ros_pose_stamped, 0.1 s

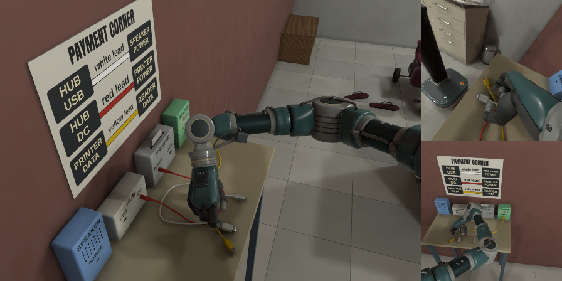R 501 -124 35, -33 -8 -94, -23 97 0, 17, tips 17 24 107, 17 70 107, 6 43 74, -10 40 66, -21 39 60. Base. Camera 286 395 702, 34 -72 -61, -90 -43 0
pose: {position: {x: 0.5010, y: -0.1245, z: 0.0348}, orientation: {x: 0.112, y: -0.979, z: 0.020, w: 0.170}}
gripper: {position: 0.0173}
thumb: {thumb_x: 0.0168, thumb_y: 0.0242, thumb_z: 0.1066}
index: {index_x: 0.0171, index_y: 0.0696, index_z: 0.1075}
middle: {middle_x: 0.0059, middle_y: 0.0434, middle_z: 0.0740}
ring: {ring_x: -0.0100, ring_y: 0.0404, ring_z: 0.0662}
little: {little_x: -0.0212, little_y: 0.0387, little_z: 0.0600}
base: {forward: 0.0000, left: 0.0000, turn_left: 0.000}

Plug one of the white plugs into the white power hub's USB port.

pose: {position: {x: 0.4903, y: -0.1267, z: 0.0113}, orientation: {x: 0.125, y: -0.977, z: 0.022, w: 0.170}}
gripper: {position: 0.0174}
thumb: {thumb_x: 0.0168, thumb_y: 0.0243, thumb_z: 0.1067}
middle: {middle_x: 0.0057, middle_y: 0.0436, middle_z: 0.0738}
ring: {ring_x: -0.0101, ring_y: 0.0405, ring_z: 0.0664}
little: {little_x: -0.0209, little_y: 0.0387, little_z: 0.0599}
base: {forward: -0.0001, left: 0.0000, turn_left: 0.000}
